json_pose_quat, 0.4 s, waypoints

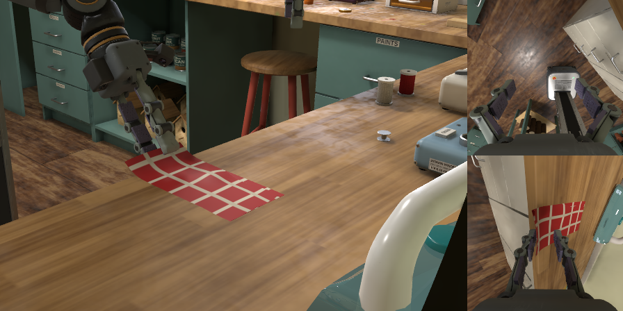R 287 -318 28, 45 -45 -77, 54 -54 64, 34. L 531 217 98, 0 0 -100, 0 -100 0, 106. Camera 363 -1103 343, 3 92 -39, 100 -3 2
{"right": {"position": [0.287, -0.318, 0.028], "rotation": [0.315, 0.869, 0.360, 0.129], "gripper": 0.034}, "left": {"position": [0.531, 0.217, 0.098], "rotation": [0.000, -1.000, 0.000, 0.001], "gripper": 0.106}}

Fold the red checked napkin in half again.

{"right": {"position": [0.279, -0.310, 0.026], "rotation": [0.314, 0.869, 0.359, 0.129], "gripper": 0.002}, "left": {"position": [0.532, 0.216, 0.098], "rotation": [0.001, -1.000, 0.000, 0.000]}}
